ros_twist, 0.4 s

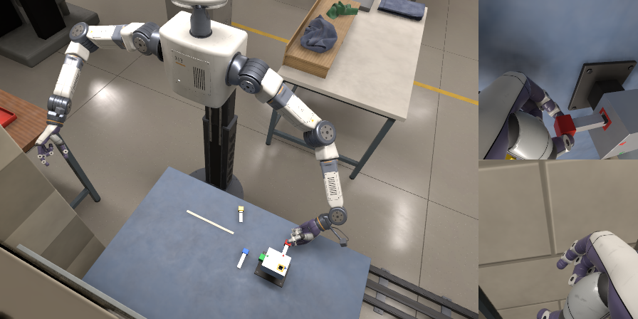R 549 -403 198, 36 57 -74, 90 -43 11, 37, tips 14 11 124, 15 82 125, 6 43 74, -10 40 66, -21 39 60. L 393 573 73, 70 -71 -1, 2 1 100, 9, tips 15 -29 124, 16 -61 126, 7 -45 63, -10 -43 56, -20 -38 53. Base. Camera 899 510 1224, -55 -20 -81, -43 90 6

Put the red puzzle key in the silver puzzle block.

right_twist: {linear: {x: 0.000, y: 0.000, z: 0.000}, angular: {x: 0.00, y: 0.00, z: 0.00}}
right_gripper: {position: 0.037}
right_thumb: {thumb_x: 0.000, thumb_y: 0.000, thumb_z: 0.000}
right_index: {index_x: 0.000, index_y: 0.000, index_z: 0.000}
right_middle: {middle_x: 0.000, middle_y: 0.000, middle_z: 0.000}
right_ring: {ring_x: 0.000, ring_y: 0.000, ring_z: 0.000}
right_little: {little_x: 0.000, little_y: 0.000, little_z: 0.000}
left_twist: {linear: {x: 0.071, y: 0.002, z: -0.001}, angular: {x: 0.04, y: -0.02, z: -0.02}}
left_gripper: {position: 0.000}
left_thumb: {thumb_x: 0.000, thumb_y: 0.000, thumb_z: 0.000}
left_index: {index_x: 0.000, index_y: 0.000, index_z: 0.000}
left_middle: {middle_x: 0.000, middle_y: 0.000, middle_z: 0.000}
left_ring: {ring_x: 0.000, ring_y: 0.000, ring_z: 0.000}
left_little: {little_x: 0.000, little_y: 0.000, little_z: 0.000}
cmd_vel: {linear: {x: 0.000, y: 0.000}, angular: {z: 0.000}}
